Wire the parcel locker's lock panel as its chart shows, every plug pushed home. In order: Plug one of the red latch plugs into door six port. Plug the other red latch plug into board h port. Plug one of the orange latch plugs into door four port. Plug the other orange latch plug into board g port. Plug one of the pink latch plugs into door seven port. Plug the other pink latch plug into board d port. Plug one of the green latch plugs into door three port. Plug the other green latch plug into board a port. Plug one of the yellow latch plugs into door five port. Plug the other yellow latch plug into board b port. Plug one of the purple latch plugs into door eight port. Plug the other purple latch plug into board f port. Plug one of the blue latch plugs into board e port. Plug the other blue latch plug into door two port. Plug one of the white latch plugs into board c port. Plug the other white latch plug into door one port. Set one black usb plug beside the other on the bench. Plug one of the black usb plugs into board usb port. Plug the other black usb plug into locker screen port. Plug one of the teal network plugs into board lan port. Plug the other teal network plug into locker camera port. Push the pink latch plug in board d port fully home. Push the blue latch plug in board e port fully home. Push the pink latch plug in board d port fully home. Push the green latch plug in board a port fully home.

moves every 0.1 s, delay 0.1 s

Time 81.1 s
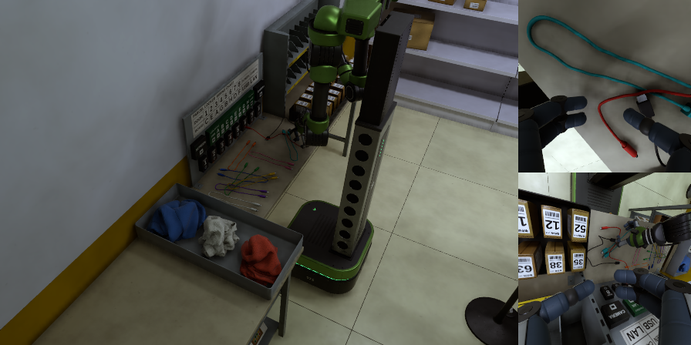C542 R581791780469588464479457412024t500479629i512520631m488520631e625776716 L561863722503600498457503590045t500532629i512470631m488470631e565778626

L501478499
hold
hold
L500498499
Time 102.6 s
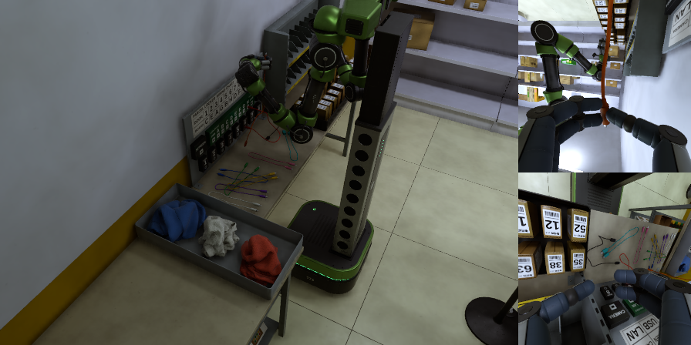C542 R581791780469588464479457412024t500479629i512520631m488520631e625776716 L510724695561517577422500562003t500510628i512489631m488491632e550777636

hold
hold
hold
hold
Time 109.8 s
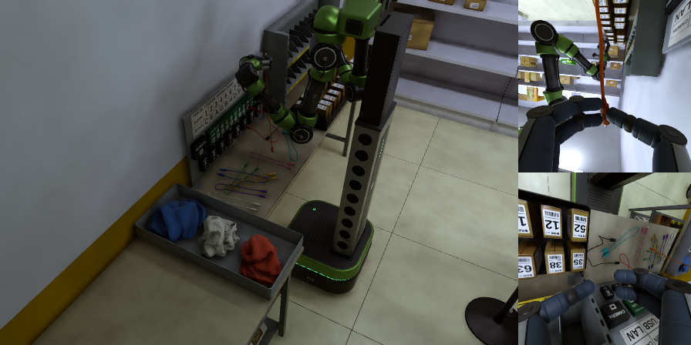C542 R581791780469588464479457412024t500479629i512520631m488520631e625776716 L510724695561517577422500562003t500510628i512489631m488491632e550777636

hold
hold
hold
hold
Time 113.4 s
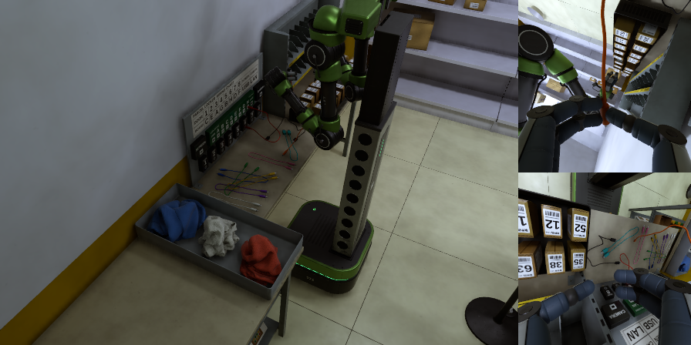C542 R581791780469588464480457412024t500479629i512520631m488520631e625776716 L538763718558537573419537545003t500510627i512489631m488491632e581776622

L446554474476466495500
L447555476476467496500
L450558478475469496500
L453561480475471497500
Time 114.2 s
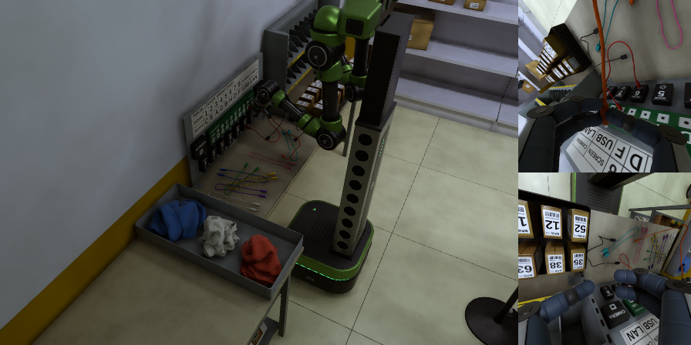C542 R581791780469588464479457412024t500479629i512520631m488520631e625776716 L505803704513574566420547463003t500510627i512489631m488491632e578777624

L464570489475483501500
L464570489475484501500
L464570490474486501500
L464567492475488500500
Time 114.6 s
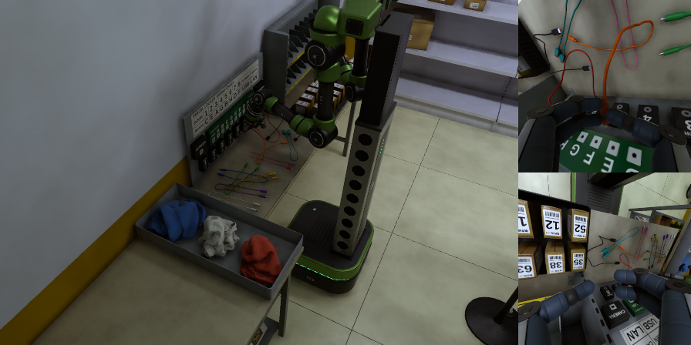C542 R581791780469588464479457412024t500479629i512520631m488520631e625776715 L493827700502589545429533437003t500510627i512489631m488491632e568778632

L464559496478491499500
L464548500482493498500
L468533505488496498500
L473520508
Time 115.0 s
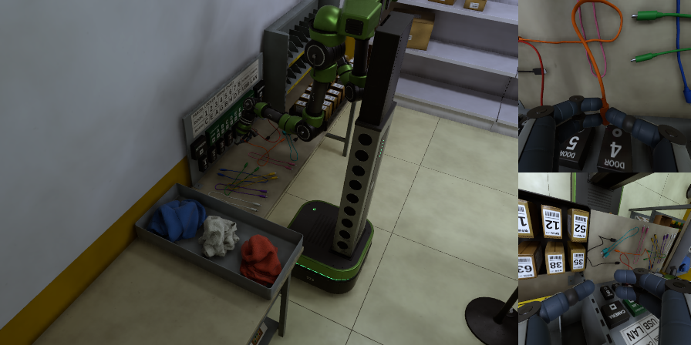C542 R581791780469588464479457412024t500479629i512520631m488520631e625776715 L481847699500598522437517424003t500510627i512489631m488491632e554777644

L482509506
L491503503
Lt500492495i500508495m500510494
Lt500494497i500507496m500508495
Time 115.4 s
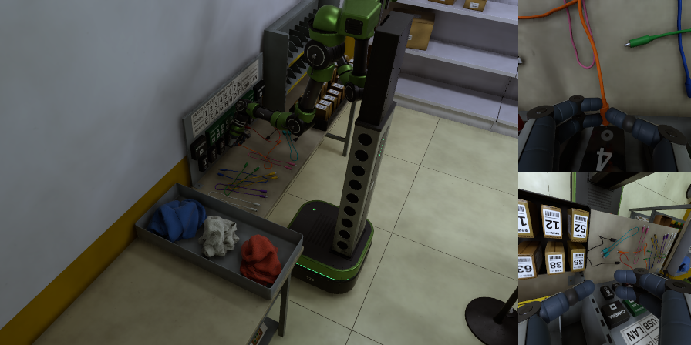C542 R581791780469588464479457412024t500479629i512520631m488520631e625776715 L475851701501598519438515423003t500510627i512489631m488491632e549776648

hold
hold
L498499502500499500500
L496499503
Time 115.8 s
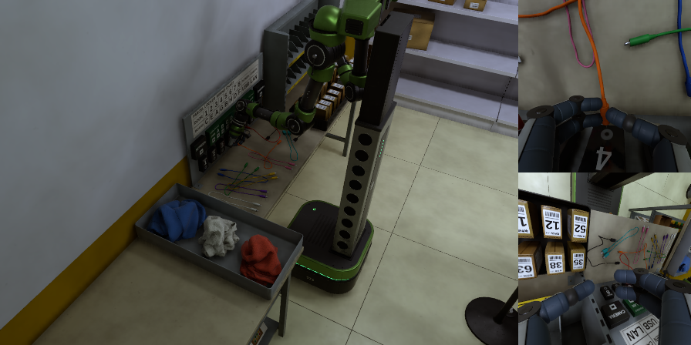C542 R581791780469588464479457412024t500479629i512520631m488520631e625776715 L475851701501598519438515423003t500510628i512489631m488491632e549776648

L494499503
L495499503
L495499503
L495499503
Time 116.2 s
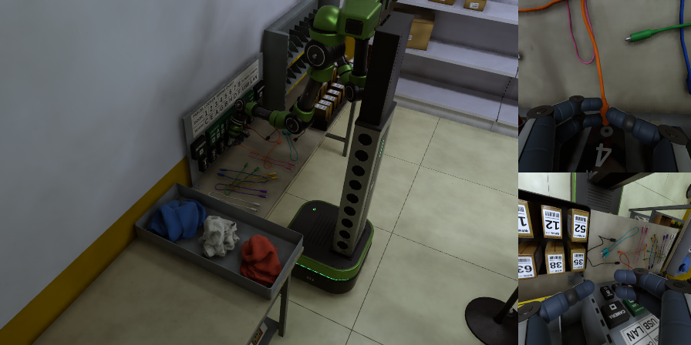C542 R581791780469588464479457412024t500479629i512520631m488520631e625776715 L473851702500598519438515423003t500510628i512489631m488491632e547775650

L494499502
L494499503
L493499503
L492499504t500492496m500509495
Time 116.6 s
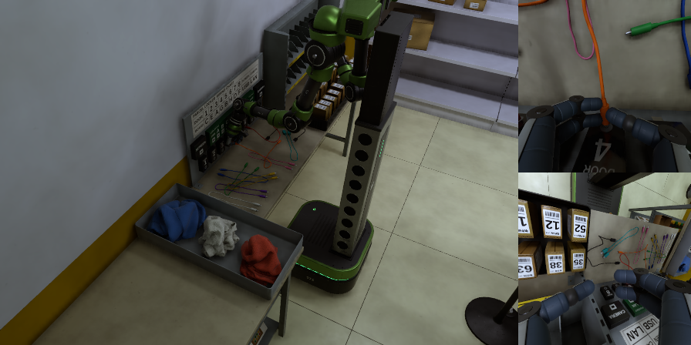C542 R581791780469588464479457412024t500479629i512520631m488520631e625776715 L471851703501598518439515423003t500510628i512489631m488491632e545774651

L491499505t500491495i500509495m500510494
L490499505t500490494m500511493
L490499505501500502500
L490499505502499503500
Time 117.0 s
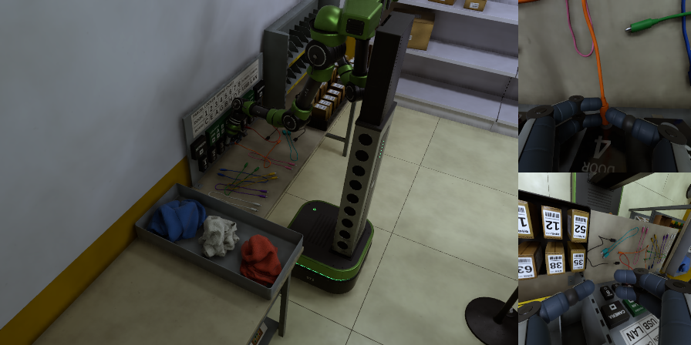C542 R582791780469588464480457412024t500479629i512520631m488520631e625776715 L470851704501598518438515423003t500509627i512489631m488491632e544774653

L494499503
L496498503
L499498501
L503498499501500501500
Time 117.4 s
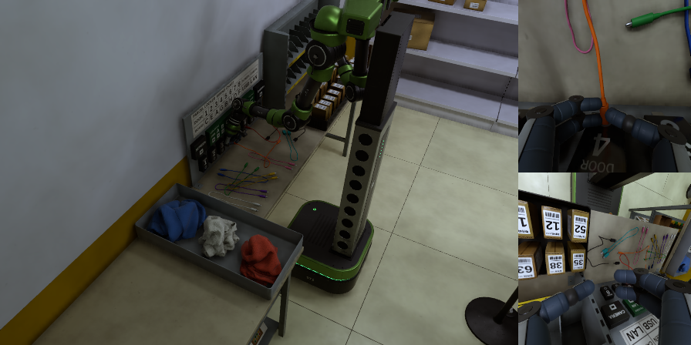C542 R582791780469588464480457412024t500479629i512520631m488520631e625776715 L469851704499598519439515422003t500509627i512489631m488491632e544774652

L502499499
L501499500
hold
L500499500
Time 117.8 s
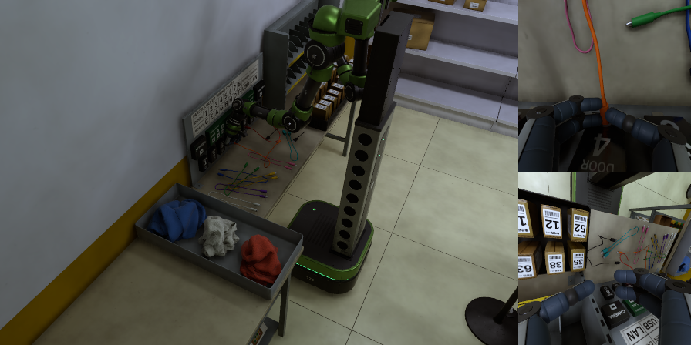C542 R581791780469588464479457412024t500479629i512520631m488520631e624776715 L469851704498598520439515422003t500510627i512489631m488491632e545774651

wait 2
Lt500492495i500508495m500510494
Lt500497498i500504497m500505496
Lt500505501i500497499m500496498
Lt500511502i500492500m500490499
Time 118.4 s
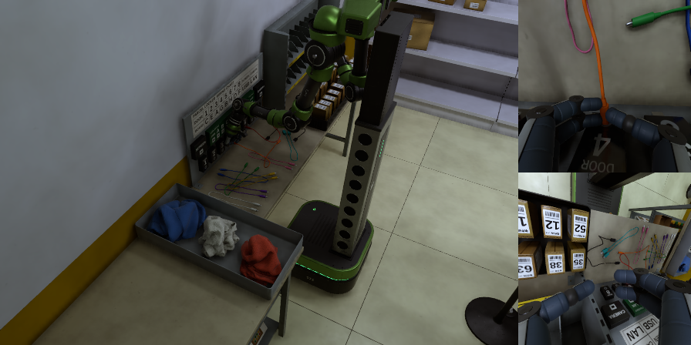C542 R581791780469588464479457412024t500479629i512520631m488520631e625776715 L469851704498598520439515422003t500510627i512489631m488491632e545774651

Lt500511502i500491500m500489499
Lt500509501
Lt500504500m500496500
Lt500501500i500499500
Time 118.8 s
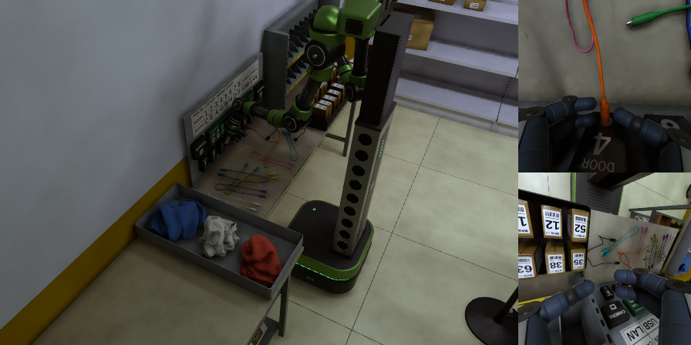C542 R581791780469588464479457412024t500479629i512520631m488520631e625776715 L469851704498598520439515422024t500521629i512480630m488481630e545774651

L502498498
L507491495
L514482491
L524471485502503503500
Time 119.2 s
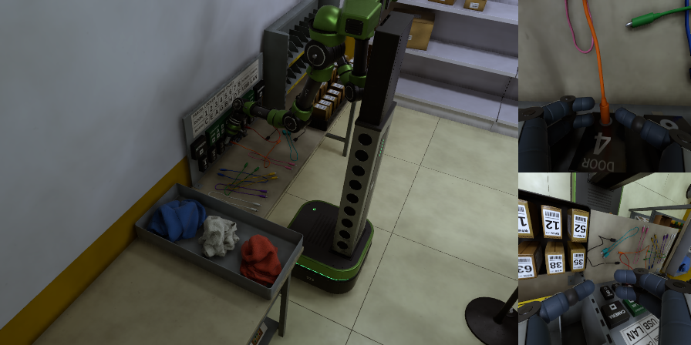C542 R581791780469588464479457412024t500479629i512520631m488520631e625776715 L471848703498598520439515422025t500522629i512480631m488480630e547775650

L534463479505507506500
L544457473507514509500
L553454470507521511500
L562458477504530511500
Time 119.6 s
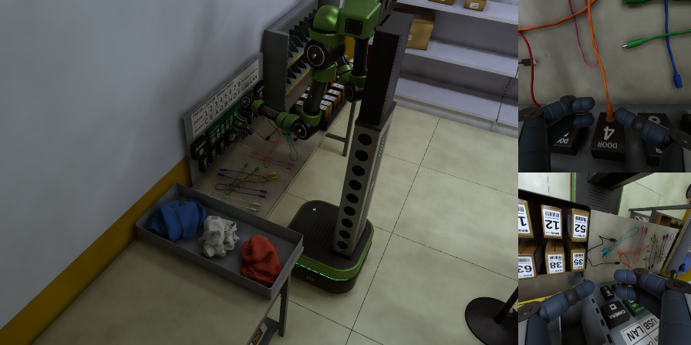C542 R581791780469588464479457412024t500479629i512520631m488520631e625776715 L481838697493596526431514429025t500522629i512480631m488480630e564778635

L567465489501538510500
L568478508497545509500
L567489524495550509500
L563499536493553509500
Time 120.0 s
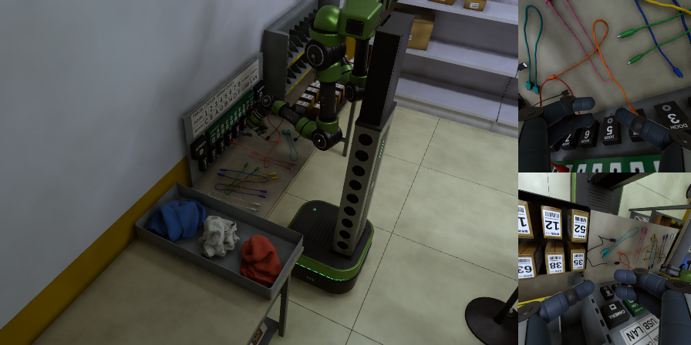C542 R582791780469588464479457412024t500479629i512520631m488520631e625776716 L505827696495596528404503472025t500522629i512480631m488480630e578776618

L558509540492553508500
L541532532489546505500
L524554520485536502500
L510565510484526500500
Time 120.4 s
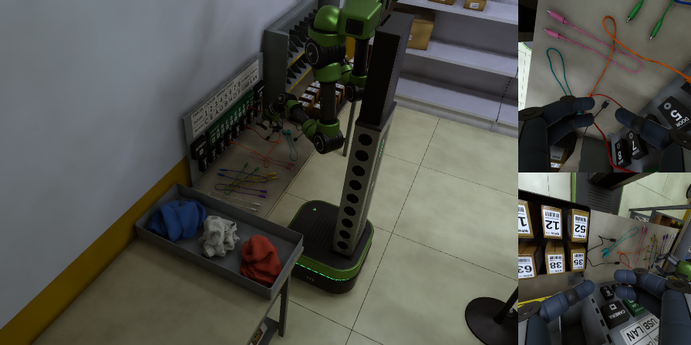C542 R581791780469588464479457412024t500479629i512520631m488520631e624776716 L520835706500599517403496524025t500522629i512480631m488480630e574776615

L503563505485519499500
L501552502489512499500
L500539501493507499500
L501524500
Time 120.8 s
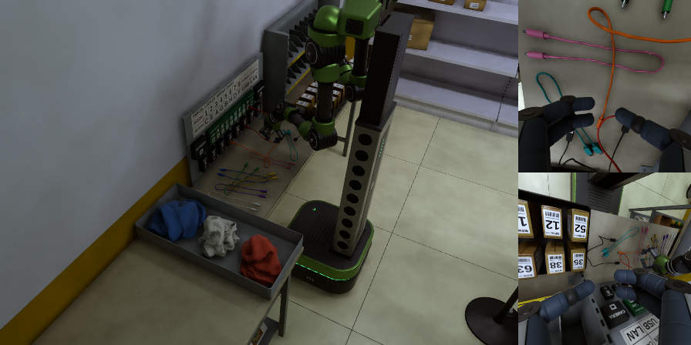C542 R581791780469588464479457412024t500479629i512520631m488520631e625776716 L521854708503600502409502540025t500522629i512480631m488480630e570777623

hold
hold
hold
hold
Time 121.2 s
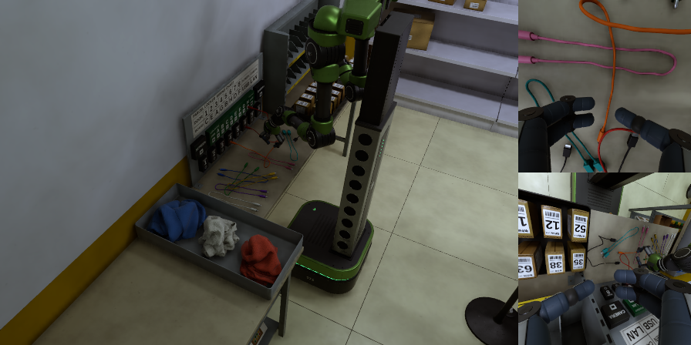C542 R581791780469588464479457412024t500479629i512520631m488520631e625776715 L521856708503600501409503541025t500522629i512480631m488480630e569777624

L498511499500501500500t500496500i500504500m500504500
L496521499500503500500t500498500i500501500m500501500
L495529499t500495498i500504499m500504499
L495529499500503500500t500499500i500501500m500501500
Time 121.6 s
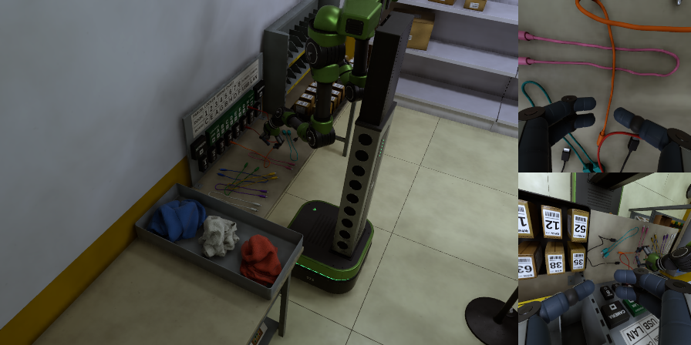C542 R581791780469588464479457412024t500479629i512520631m488520631e625776716 L520862708504600500410503543020t500519629i512482630m488482630e569778626

L496526499500503500500t500495498i500504499m500504499
L497521499t500499501i500501500m500501500
L498514499t500498499i500502499m500502499
L499508500t500501502i500500501m500500501
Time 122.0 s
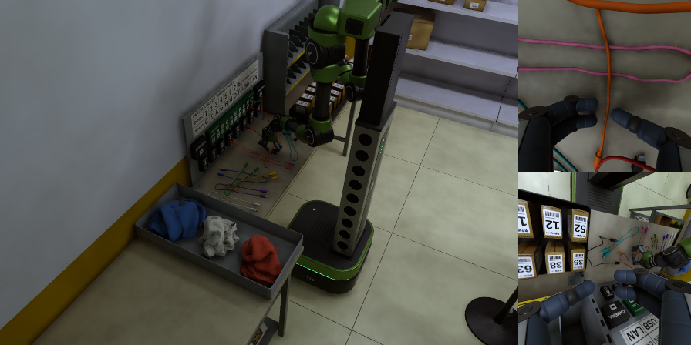C542 R581791780469588464479457412024t500479629i512520631m488520631e625776716 L519869708504600500411503546015t500516628i512484630m488484630e568778629

L500505499500501500500t500502502
Lt500503503m500499501
Lt500498503i500504501m500505501
Lm500505500
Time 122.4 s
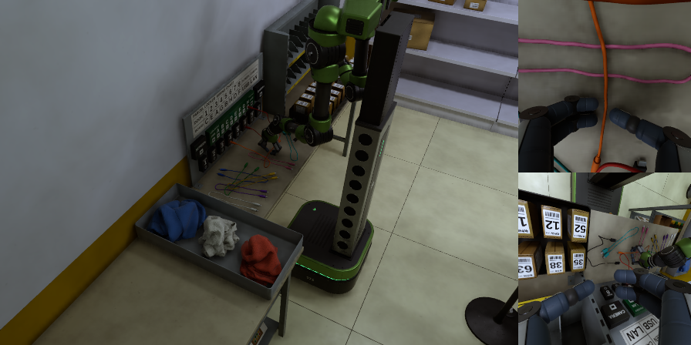C542 R581791780469588464480457412024t500479629i512520631m488520631e625776715 L518870708503600500411503546013t500514627i512484630m488485630e567778630

Li500505500
Lt500497502i500505500m500505500
Lt500497502i500505500m500505500
Li500505500m500505500
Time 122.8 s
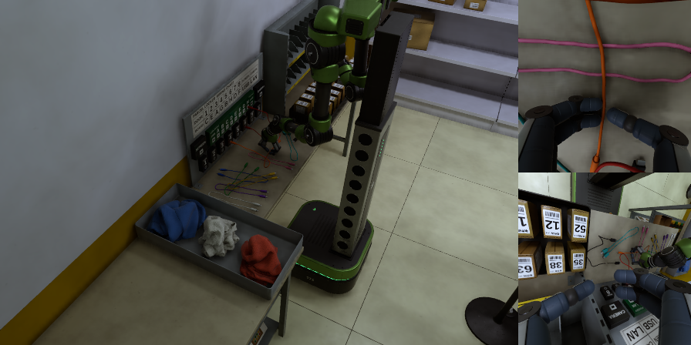C542 R581791780469588464479457412024t500479629i512520631m488520631e625776715 L518870708503600500411503546001t500509628i512490630m488491631e567778630

Lt500497502i500505500m500505500
Lt500497502i500505500m500505500
Li500505500m500505500
Lt500501501i500505500m500506499
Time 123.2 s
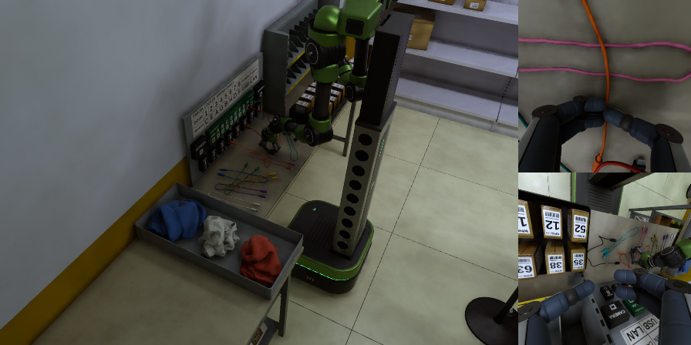C542 R581791780469588464479457412024t500479629i512520631m488520631e625776715 L518869708503600500412503547000t500507628i512494631m488494631e567778630

Lt500502501i500506500
Lt500498499i500502498m500503498
Lt500493497i500504497m500505497
Lt500489494i500506495m500507495
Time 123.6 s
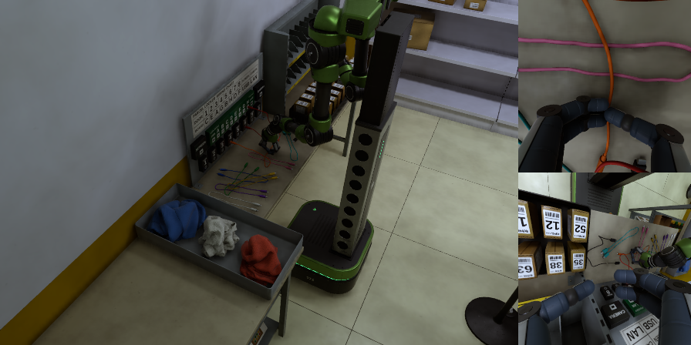C542 R582791780469588464480457412024t500479629i512520631m488520631e625776715 L518869708503600500412503547000t500508628i512496631m488497631e567778630

Li500508495m500508495
hold
hold
Li500507496
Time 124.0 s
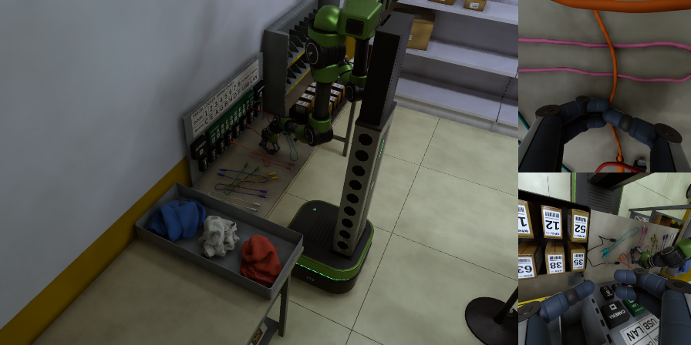C542 R581791780469588464479457412024t500479629i512520631m488520631e625776716 L518870708503600500412503547000t500506627i512496630m488497630e567778630

L501503497
L501501498
L501497496
L502494492
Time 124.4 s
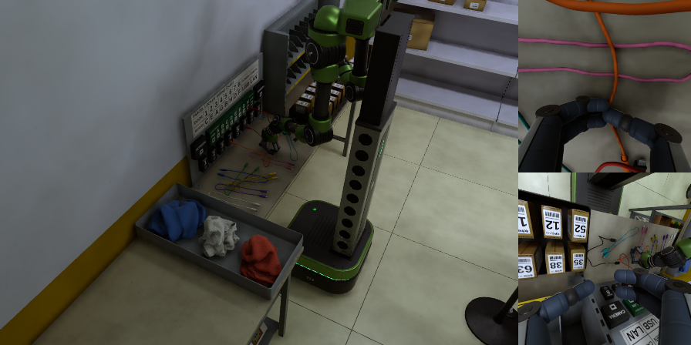C542 R581791780469588464479457412024t500479629i512520631m488520631e625776716 L518870708504600500412503546000t500506628i512496630m488497630e567778629

L503490484
L504489476
L505491467
L506494462
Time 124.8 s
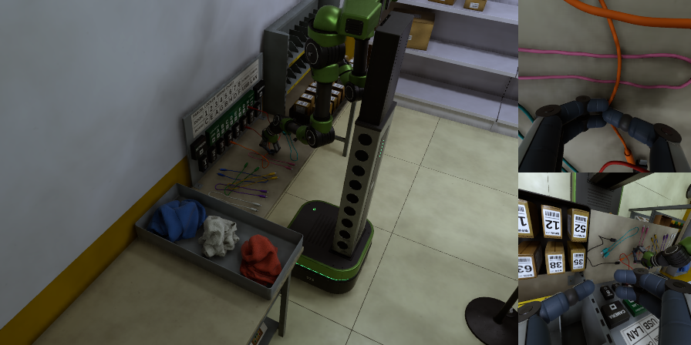C542 R581791780469588464479457412024t500479629i512520631m488520631e624776716 L519867703504600500412503546000t500506628i512496630m488497631e571777623

L507497460
L507500460
L506502464
L505504471
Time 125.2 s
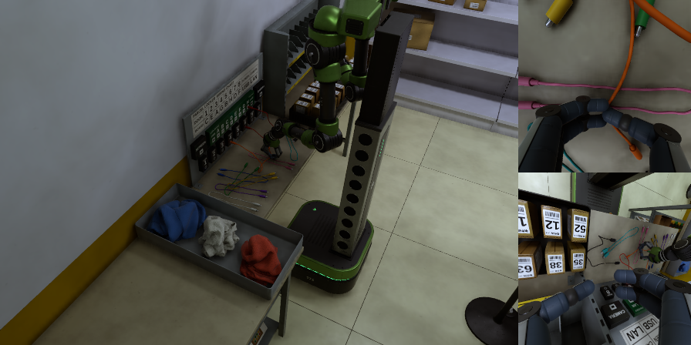C542 R581791780469588464479457412024t500479629i512520631m488520631e624776716 L521866688504600500411503546000t500506628i512496630m488497631e578775614

L504504480
hold
hold
hold
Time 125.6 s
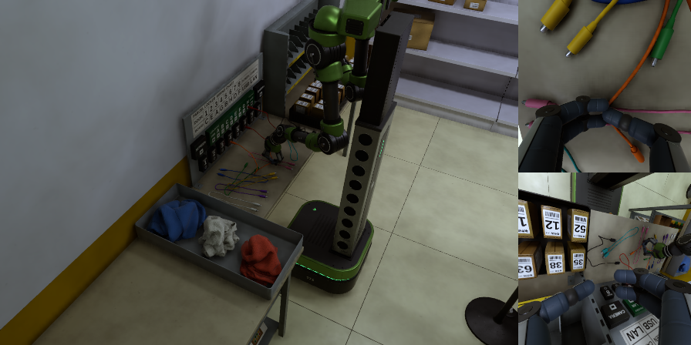C542 R581791780469588464479457412024t500479629i512520631m488520631e624776716 L522867684504600500411503546000t500506628i512496630m488497631e581774612

hold
hold
Lt500499497i500499498m500500497
Lt500514501i500487500m500485500
Lt500524502i500475501m500479500
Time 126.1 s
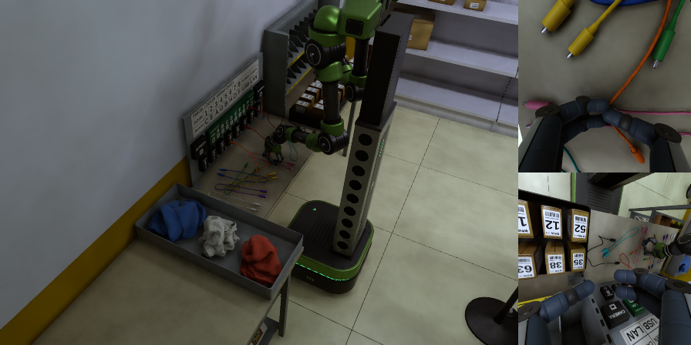C542 R581791780469588464479457412024t500479629i512520631m488520631e625776716 L522867684504600500411503546000t500508627i512494629m488494629e581774612

Lt500524503
Lt500515501i500484501m500483501
Lm500490500
hold
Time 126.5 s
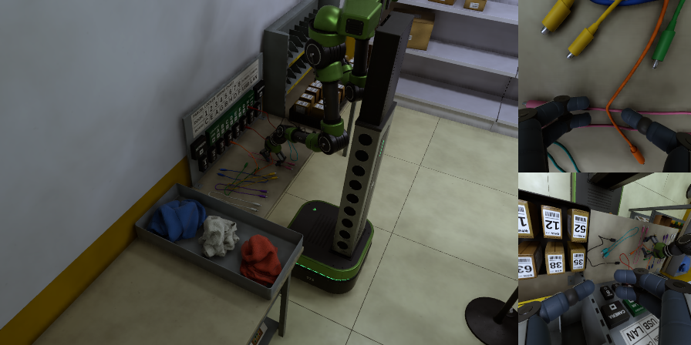C542 R581791780469588464479457412024t500479629i512520631m488520631e625776716 L522867684504600500411503546042t500531630i512471631m488473631e581774612

hold
hold
hold
L500495499
L500490499
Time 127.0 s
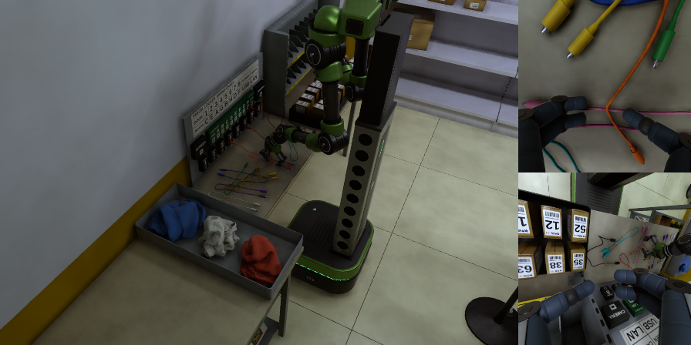C542 R581791780469588464479457412024t500479629i512520631m488520631e625776716 L522867684504600500411503546044t500531630i512471631m488470631e581774612

L501483499
L501478500
L501474500
L500475500
